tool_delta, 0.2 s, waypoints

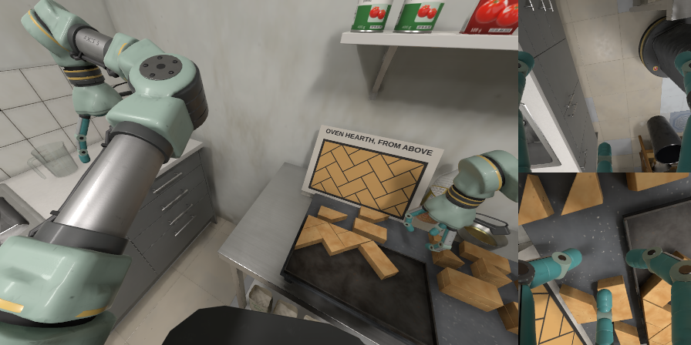R 483 482 307, -1 100 0, -96 0 -28, 52, tips 0 -35 146, 29 17 146, -29 16 146. L -364 249 430, 0 100 0, 99 0 -14, 142, tips 0 82 147, 71 -41 147, -71 -41 147. Base. Camera 628, 0 63 78, 100 0 0

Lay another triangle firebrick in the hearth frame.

R502437501501500500494t500504501i497498501m503498501 L500500500500500500500 B500500500
